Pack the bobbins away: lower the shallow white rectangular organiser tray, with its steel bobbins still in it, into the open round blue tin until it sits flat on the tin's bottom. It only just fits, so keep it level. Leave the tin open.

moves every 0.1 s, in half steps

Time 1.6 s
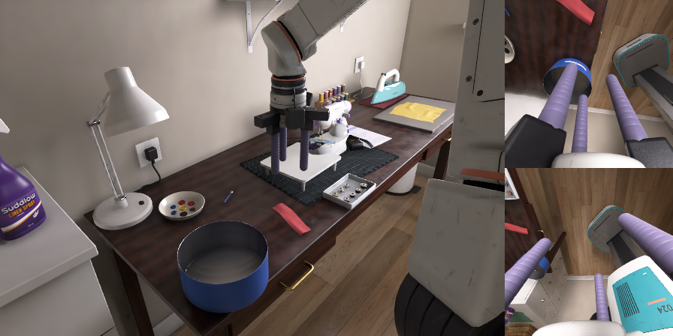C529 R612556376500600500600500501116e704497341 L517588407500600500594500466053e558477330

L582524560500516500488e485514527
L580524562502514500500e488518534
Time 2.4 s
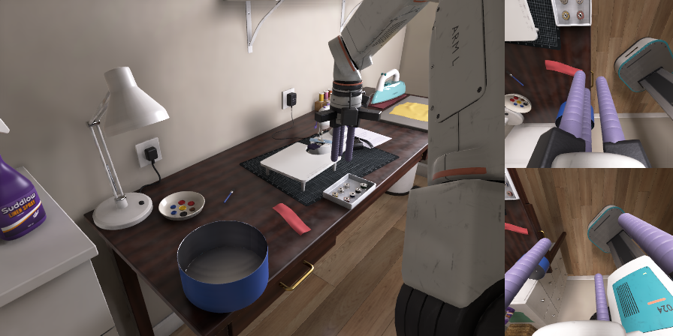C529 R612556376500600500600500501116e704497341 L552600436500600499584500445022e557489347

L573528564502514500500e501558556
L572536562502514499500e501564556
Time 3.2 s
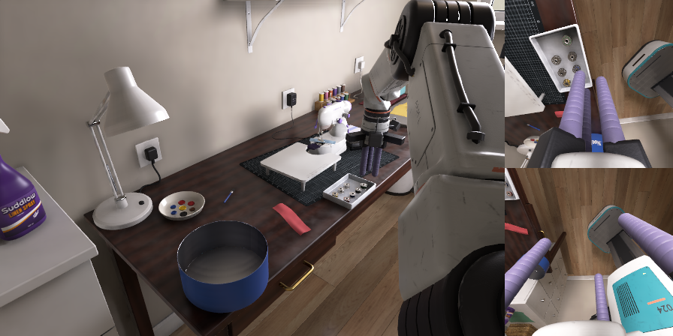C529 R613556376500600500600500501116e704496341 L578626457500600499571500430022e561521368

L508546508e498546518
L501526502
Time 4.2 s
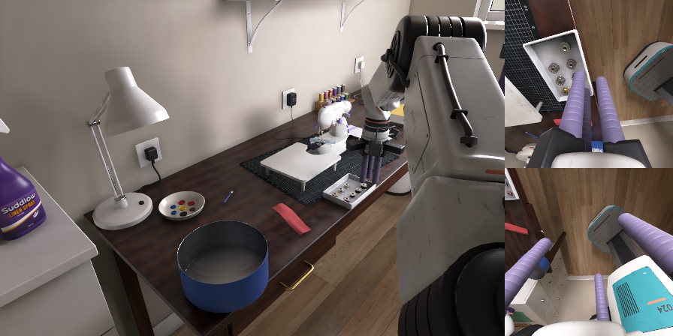C529 R612556376500600500600500501116e704496341 L579631458500600500571500430022e561525370

hold
L499498498
hold
L499502498
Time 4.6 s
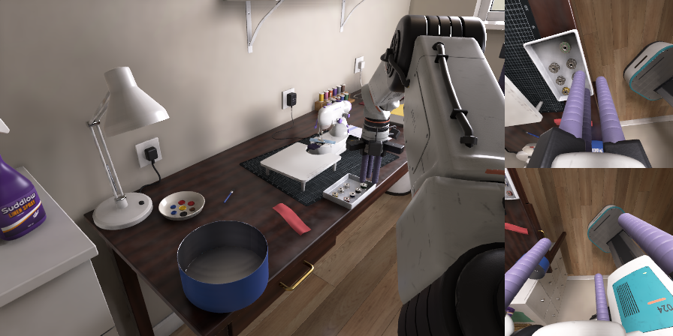C529 R612556376500600500600500501116e704496341 L578631458500600500571500430022e561525370

R499498496 L499514498
L499528498
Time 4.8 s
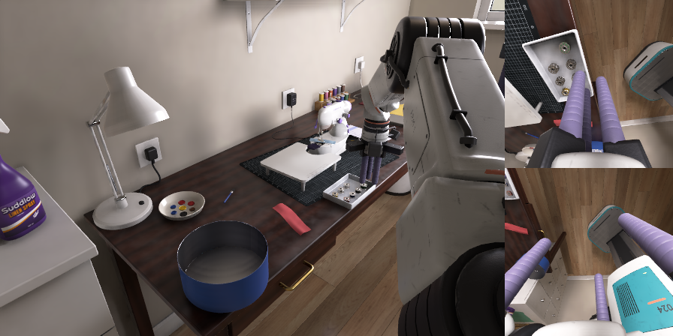C529 R612556376500600500600500501116e704496341 L578632458500600500571500430022e561526370

L498540500
L498546500
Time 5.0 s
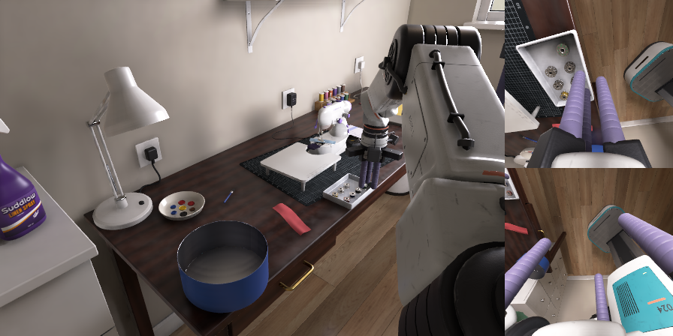C529 R612556376500600500600500501116e704496341 L578637458500600500571500430022e561529371

L497538497
L499528498
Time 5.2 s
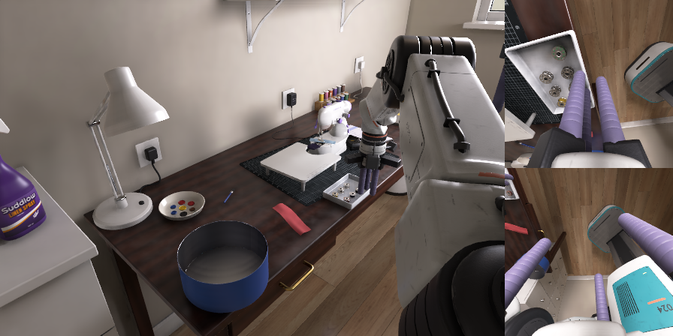C529 R612556376500600500600500501116e704496341 L578642458500600500571500430022e561532372

L499520498
L499518496
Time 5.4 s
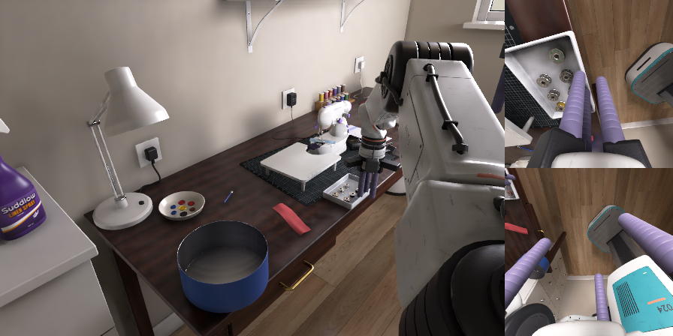C529 R612556376500600500600500501116e704496341 L578645458500600500571500430022e561534373

L499508498
hold
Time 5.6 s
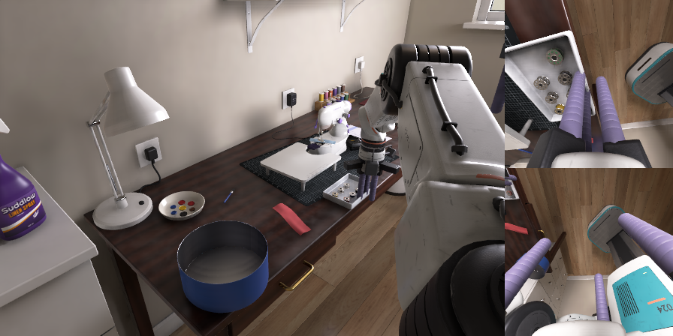C529 R612556376500600500600500501116e704496341 L578646458500600500571500430022e561535373

hold
L499498498500500500478
hold
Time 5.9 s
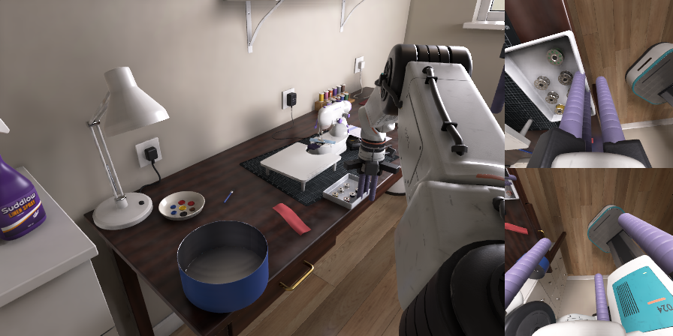C529 R612556376500600500600500501116e704496341 L578646459500600500571500430022e561535373

hold
hold
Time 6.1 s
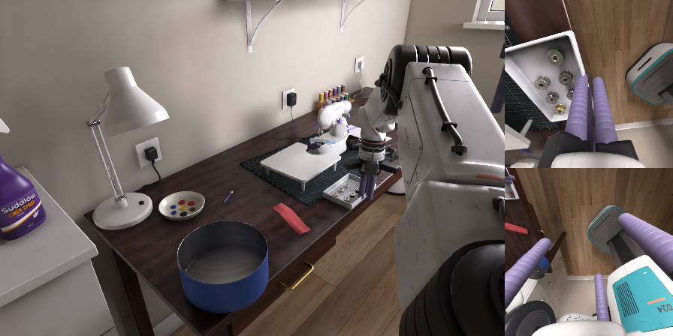C529 R612556376500600500600500501116e704496341 L578646459500600500571500430010e561535373

hold
hold
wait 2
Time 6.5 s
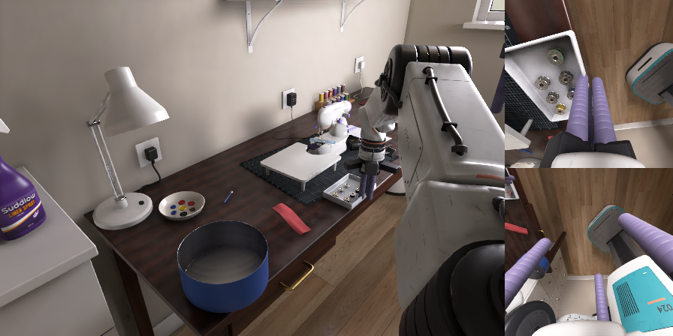C529 R612556376500600500600500501116e704496341 L578646459500600500571500430010e561535373

L497484497
L491468496
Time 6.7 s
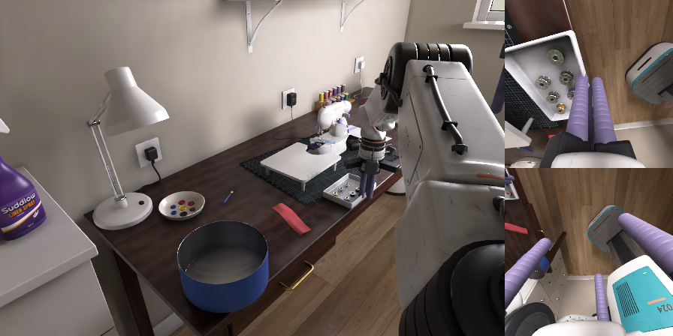C529 R612556376500600500600500501116e704496341 L578644458500600500571500430010e561534373

L484450496
L481436495
